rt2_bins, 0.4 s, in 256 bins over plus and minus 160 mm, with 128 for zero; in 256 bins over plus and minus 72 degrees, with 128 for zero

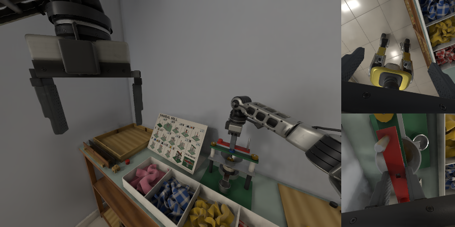R 505 -463 1073, 0 1 -100, -60 80 0, 26. L 342 31 1315, 0 0 -100, 0 -100 0, 110. Base. Camera 129 -28 1387, 91 -28 -30, -29 -96 0

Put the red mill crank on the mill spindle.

0 127 127 126 128 128 128 219 128 128 128 128 128 128 0 128 128 128
